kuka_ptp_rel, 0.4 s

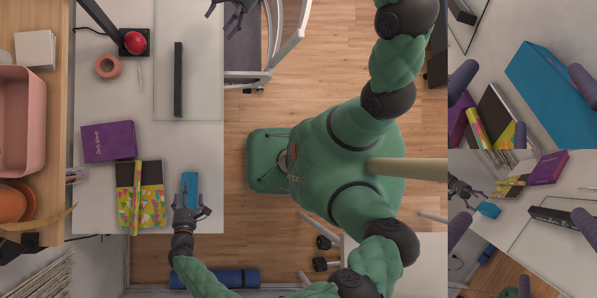R joints 60 30 17 89 61 78 28, 453 -444 986, 63 73 -25, 76 -65 2, 102. L joints 16 53 15 78 38 49 15, 571 100 835, 0 -76 -66, -87 33 -37, 95. Torso joints 254. Camera 453 -32 1761, -2 -3 -100, -100 0 2

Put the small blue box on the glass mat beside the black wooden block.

R: PTP_REL {A1 0.02, A2 -0.05, A3 0.01, A4 0.05, A5 0.00, A6 0.00, A7 -0.04}
L: PTP_REL {A1 0.06, A2 3.37, A3 0.68, A4 -2.43, A5 1.03, A6 -1.35, A7 -1.87}
L: GRIP(61.6)
